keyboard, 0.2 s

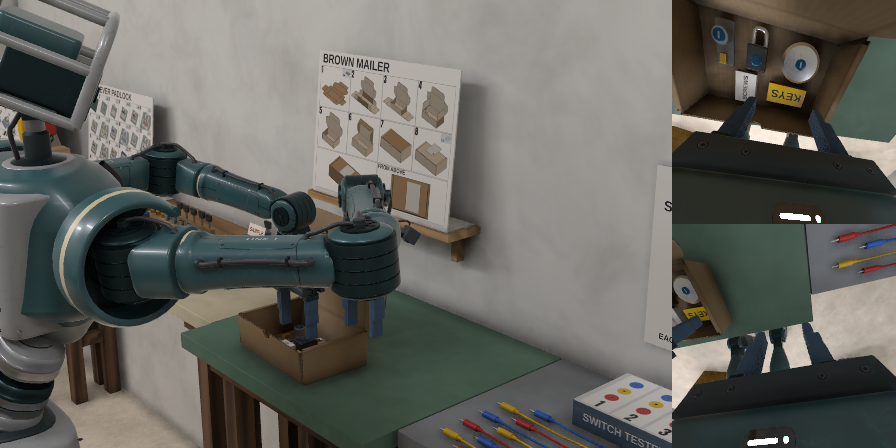R 29 607 1417, 0 100 0, 63 1 -78, 50. L -83 686 1603, 0 100 0, 57 0 -82, 75. Base. Camera 768, -1 30 95, 100 2 0

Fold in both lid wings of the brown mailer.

R> d2 r13 w22 q3 L> a12 r27 w27 e2 x1
